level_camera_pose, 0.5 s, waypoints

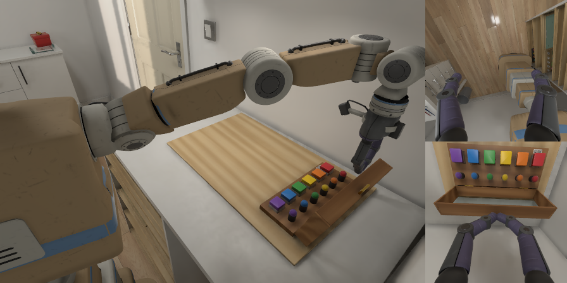R 341 388 439, 0 100 -1, 80 0 61, 0, tips 0 -6 146, 0 7 147. L -863 327 613, 0 100 0, 92 0 40, 126, tips 0 75 146, 0 -74 147. Base. Camera 577, -1 58 82, 100 1 0
R585597360500600499580500561000t500500500i500500500 L284582403500600500592500540126t500500500i500500500 B500500500

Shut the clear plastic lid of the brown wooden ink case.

R593603350511598486580500561000t500503498i500496498
